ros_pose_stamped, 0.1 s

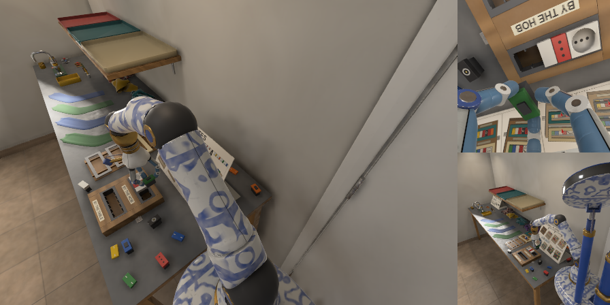R 586 44 124, -5 -2 -100, 64 -77 -2, 34, tips 0 -30 147, 9 5 147, -30 18 148. Base. Head -39 45. Camera 4 100 743, 55 -44 -70, -63 -78 0
pose: {position: {x: 0.5860, y: 0.0437, z: 0.1237}, orientation: {x: -0.941, y: -0.338, z: 0.025, w: 0.001}}
gripper: {position: 0.0336}
thumb: {thumb_x: 0.0000, thumb_y: -0.0296, thumb_z: 0.1467}
index: {index_x: 0.0089, index_y: 0.0051, index_z: 0.1470}
middle: {middle_x: -0.0297, middle_y: 0.0176, middle_z: 0.1479}
base: {forward: 0.0000, left: 0.0000, turn_left: 0.000}
head: {pan: -0.677, tilt: 0.782}

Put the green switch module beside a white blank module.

pose: {position: {x: 0.5852, y: 0.0665, z: 0.0894}, orientation: {x: -0.956, y: -0.292, z: 0.023, w: -0.002}}
gripper: {position: 0.0186}
thumb: {thumb_x: 0.0000, thumb_y: -0.0251, thumb_z: 0.1456}
index: {index_x: 0.0091, index_y: 0.0055, index_z: 0.1468}
middle: {middle_x: -0.0245, middle_y: 0.0114, middle_z: 0.1463}
base: {forward: 0.0000, left: -0.0002, turn_left: 0.000}
